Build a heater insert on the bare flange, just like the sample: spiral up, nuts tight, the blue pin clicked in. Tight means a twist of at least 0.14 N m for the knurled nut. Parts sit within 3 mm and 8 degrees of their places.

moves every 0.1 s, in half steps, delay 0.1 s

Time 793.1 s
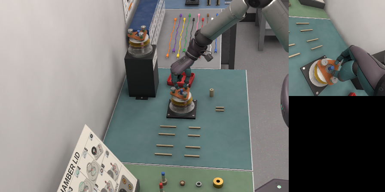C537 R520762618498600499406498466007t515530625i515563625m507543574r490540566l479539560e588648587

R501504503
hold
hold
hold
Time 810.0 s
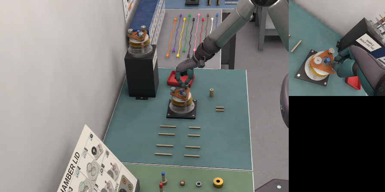C537 R524765624498600499404499529000t528552618i524557625m505557625r490542556l478542551e592644581

hold
Rt492512494i497484494
hold
Rm500485493
R511500500t496508496i497486494m500488494l500500501
R510500497t493493502i499498498m500499498r500499502l501499503
R510500495t490475506i500510500m500511500r500498507l501498507
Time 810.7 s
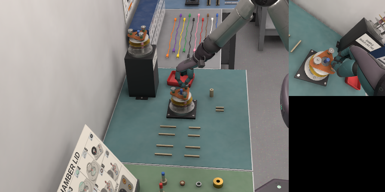C537 R525765624498600499404499530000t528551618i524557625m507557625r490542557l478541552e592644581

R510498495t490470506i500513500m500512500r500499505l500498505
R509494499t489468506i501512500m500514500r500499503
R505492504t488475502i500508500m500508500r500500502l500500502
R499490502t494493500m500503500
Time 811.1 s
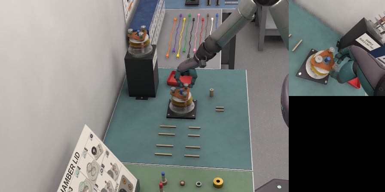C537 R526764624499600499405499530037t516519624i524571625m507573625r490540562l478539557e593643581

R500492500t498501500r500500502
Rt501505500r500500502l500500502
Rr500500502
hold
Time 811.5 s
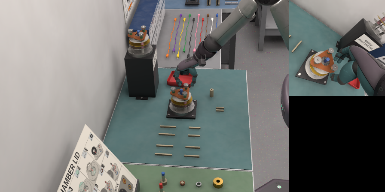C537 R525763624499600499404499530036t514521624i524572625m507572625r490541565l478539560e594643581

hold
R503494499l501500500
R502488501t501499500i500501500m500501500
R502480501
R504472501t500497500i500503500m500503500
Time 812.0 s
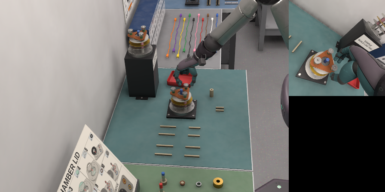C537 R525761624499600499404499530037t515520624i524573625m507573625r490541566l479539560e595642581

R507466498500498500500
R515462495500496500500t500494500i500506500m500506500
R529460489500490500500t500494500i500505500m500506500
R546460485500484500500t500494500i500505500m500506500
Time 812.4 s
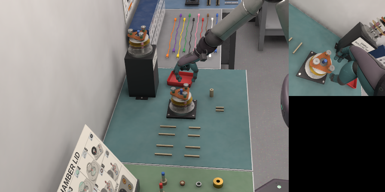C537 R527755623499600499404499527048t515515624i524579625m507579625r490541566l479539560e600639579

R562462482500480500500t500491500i500508500m500508500
R571462479500476500500t500495500i500505500m500505500
R577462477500474500500t500488500i500512500m500511500
R577464477498474499500t500496500i500504500m500504500
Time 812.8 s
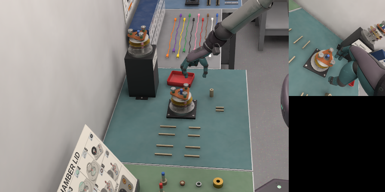C537 R539748619498600499401499514065t515507624i524587625m507587625r490541566l479539560e613634578

R570468479498478499500t500488500i500511500m500511500
R557474483498482499500t500496500i500504500m500504500
R541480487500486500500t500492500i500508500m500508500
R526488493
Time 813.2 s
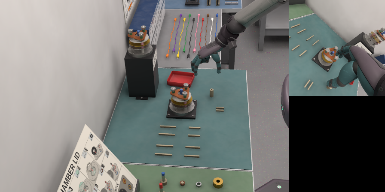C537 R549743616498600499400498502083t515498624i524596625m507596625r490541566l479539560e624631577

hold
hold
hold
hold
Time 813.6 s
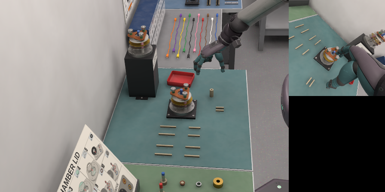C537 R551743615499600499400499500090t515494624i524600625m507599625r490541566l479539560e626630576

hold
hold
hold
hold
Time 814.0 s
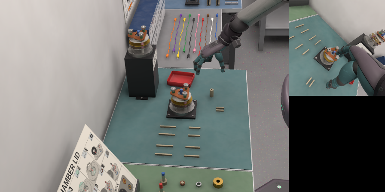C537 R551743615499600499400499500090t515494624i524600625m507599625r490541566l479539560e626630576

hold
hold
hold
hold
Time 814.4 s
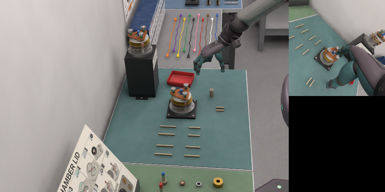C537 R551743615499600499400499500090t515494624i524600625m507599625r490541566l479539560e626630576

done
